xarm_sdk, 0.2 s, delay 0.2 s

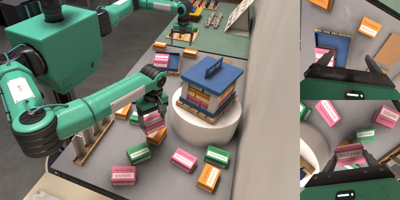R 554 -76 146, 0 0 -100, -52 -85 0, 84. L 397 596 141, -1 1 -100, 94 34 0, 103. Base. Camera 832 -608 778, -36 66 -66, 88 48 0
right.set_servo_cartesian([553.9, -76.4, 146.2, -179.9, -0.1, -31.4])
right.set_gripper_position(652)
left.set_servo_cartesian([397.2, 596.3, 141.4, -179.8, -0.6, 109.9])
left.set_gripper_position(798)
base.move(0.0, 0.0, 0.0)

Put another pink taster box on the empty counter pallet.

right.set_servo_cartesian([494.9, -16.4, 175.4, -179.7, 0.5, -16.4])
right.set_gripper_position(592)
left.set_servo_cartesian([397.3, 596.5, 141.3, -179.8, -0.5, 109.9])
